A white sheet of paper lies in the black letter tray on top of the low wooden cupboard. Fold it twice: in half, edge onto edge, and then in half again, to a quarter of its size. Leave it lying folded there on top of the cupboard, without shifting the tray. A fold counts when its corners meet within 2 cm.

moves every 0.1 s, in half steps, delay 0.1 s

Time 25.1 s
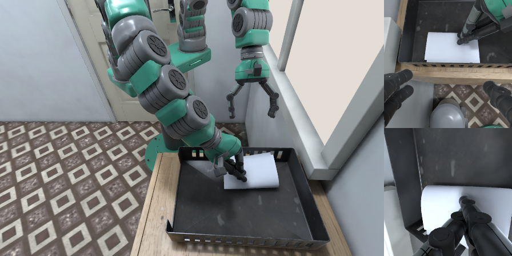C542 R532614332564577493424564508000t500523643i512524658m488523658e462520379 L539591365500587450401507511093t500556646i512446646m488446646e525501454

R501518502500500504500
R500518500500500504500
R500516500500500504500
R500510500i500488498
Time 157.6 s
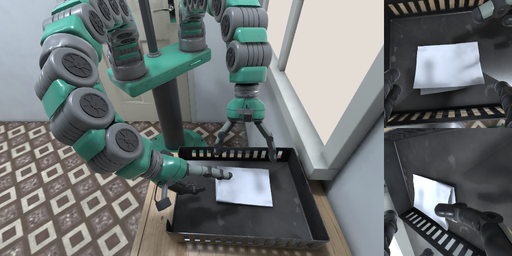C542 R501610320564576510423564508071t500423645i512491633m488531647e439527366 L530602338499590456403509521126t500572646i512429647m488430647e519528430

R530528521496510500500i500497494 L507520493496482483500
R531524516496508500500 L506516494498484485500
R531520511497508499500i500499498 L504510495498492489500
R528514506496506500500
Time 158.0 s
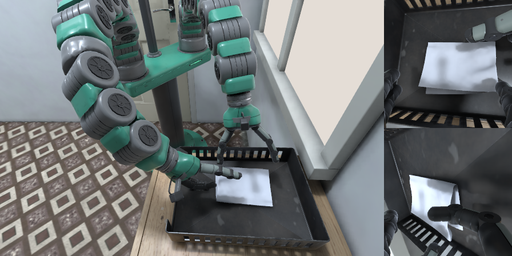C542 R508616324565576503424564512068t500423645i512486625m488531647e442527370 L531607336514588455402520508126t500572646i512429647m488430647e512530429

R517506504498504501500t500500501
R506502501t500502501
Rt500503501
hold
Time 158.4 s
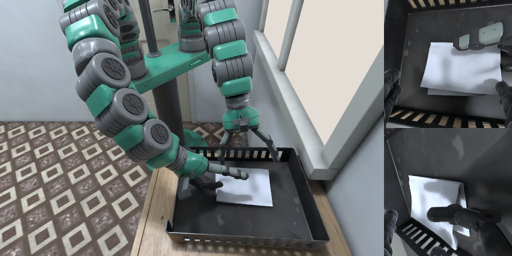C542 R511618325565576500425564514068t500424645i512486625m488531647e445527371 L532607336516588455403522507126t500572646i512429647m488430647e512530428

R502500499
R507500500
R513502499
R515502498
R515502498498500501500t500499500
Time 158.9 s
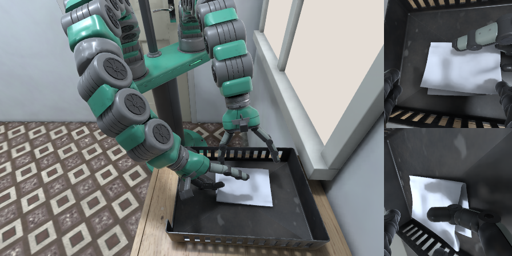C542 R513618325565576500425564514065t500426646i512486625m488531647e446527371 L532607336516588455403522508126t500572646i512429647m488430647e512530428

R515502498t500498499
R515502498
R515500498
R515500498
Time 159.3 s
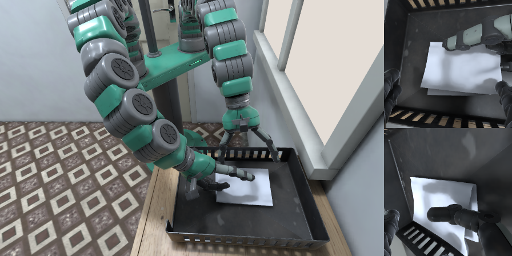C542 R516618324564576500424564513067t500425645i512486625m488531647e449528371 L532607336516588455403522508126t500572646i512429647m488430647e512530428

R515500498
R513502499
R509502499t500501501
Rt500502501
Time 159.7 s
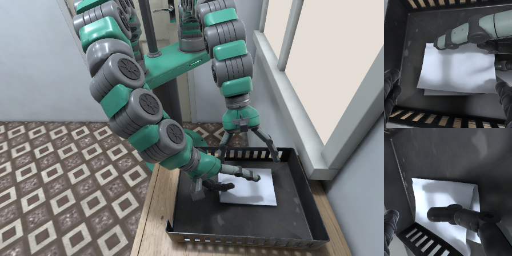C542 R519618324564576500424564513067t500425645i512486625m488531647e451529371 L532607336516588455403522508126t500572646i512429647m488430647e512530428

hold
Rt500501500
L500502500501500502500
L498508497498508511500
L496516490494518520500
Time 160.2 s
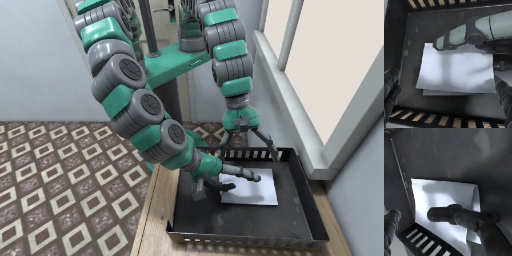C542 R519619324565576500424564513065t500426646i512486625m488531647e452529371 L532607336516588455403522508126t500572646i512429647m488430647e512530428

Rt500499500 L500520488493522526500
Rt500498500 L497520488492524529500
L497520488492524529500
L499518487490524530500
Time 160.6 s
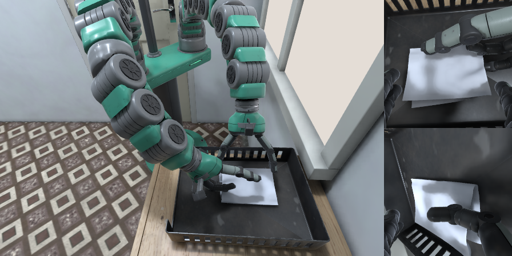C542 R519619324565576500424564513066t500425646i512486625m488531647e452529371 L531611334495587451402506521126t500572646i512429647m488430647e522534428

L499518487490524530500
L500520488492522529500
Rt500501500 L498520489496516524500
L503522493499508517500
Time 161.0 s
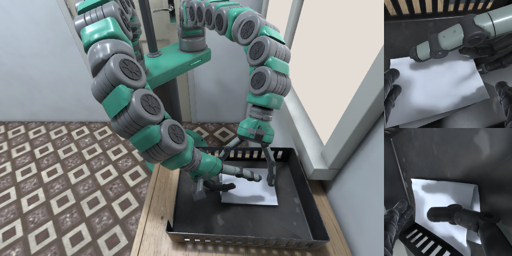C542 R519619324565576499424564513067t500424646i512486625m488531647e452529371 L529615331469581449408488537126t500572646i512429647m488429647e534547427

Rt500502500 L502522496501504513500
L502520499503500512500
L502510499
L500506500
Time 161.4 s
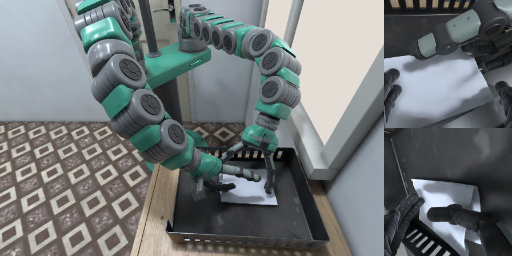C542 R519619324565576500424564513065t500426646i512486625m488531647e452529371 L530619330460577451411479540126t500572646i512429647m488429647e540560425

R504498500502500499500t500499500 Lm500499500
R509498499504502500500
R511500498504502500500t500498500
R509500499506504498500
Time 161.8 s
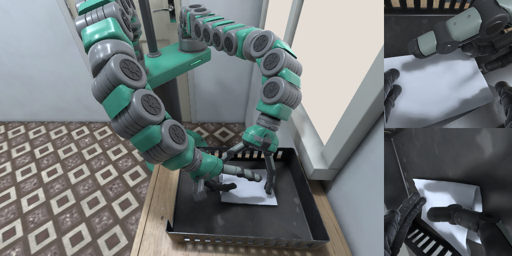C542 R520618323565576500425564515066t500426646i512486625m488531647e452529370 L530619330459577451411478540126t500572646i512429647m488429647e540561425

R509500499506504498500
R509500499
R506498498t500501500
R502498499502500499500
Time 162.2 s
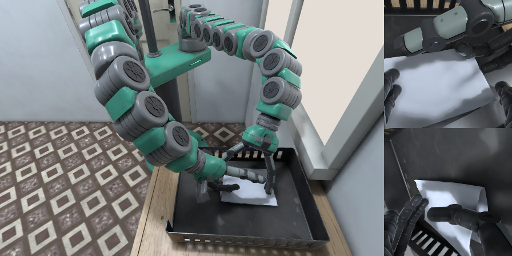C542 R522619323565576502425564519067t500424646i512486625m488531647e454530370 L530619330459577451411478540126t500572646i512429647m488429647e540561425

Rt500501500
Rt500501500
hold
L501502502502500499500
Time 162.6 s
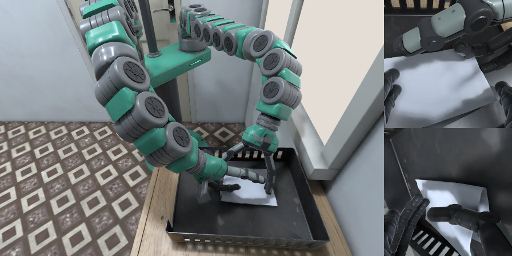C542 R522618323565576502426564519066t500426646i512486625m488531647e454531369 L530619330459577451411478540126t500572646i512429647m488429647e540561425

L504490502504496491500e476476499
Rt500499500 L506478506503490479500e454440503
L505470508504486473500
L509468511505486471500
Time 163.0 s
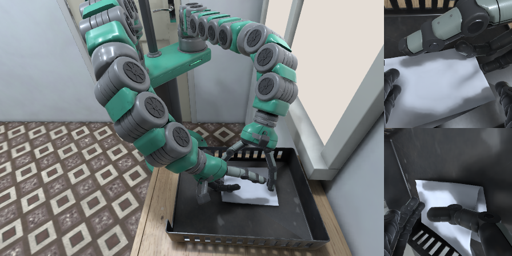C542 R522618323565576502426564519066t500426646i512486625m488531647e454531369 L531616331469581451408486535126t500572646i512429647m488429647e535555425

Rt500499500 L508476512505484471500
L506480510506482472500
R500500500 L506482510504480473500
Rt500501500 L508484512504480473500
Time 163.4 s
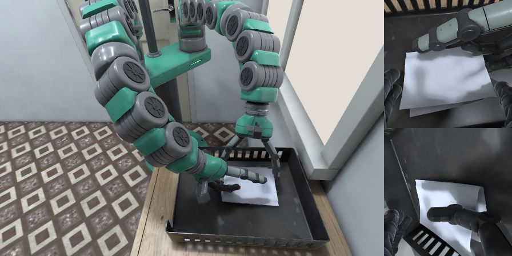C542 R522618323565576502426564519067t500424646i512486625m488531647e454531369 L533612333491587451403503524126t500572646i512429647m488429647e525540427

L505486511504480473500
L506484510503480475500
Rt500501500 L503490505501488483500
hold
